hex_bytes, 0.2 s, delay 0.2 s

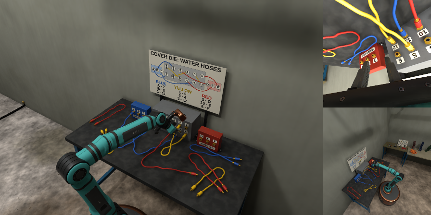R 104 1042 1226, 60 74 30, -44 -2 90, 35. Base. Camera 1220, 0 57 82, 100 0 0

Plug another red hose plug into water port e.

88A57292D9668619BDAD9800800800
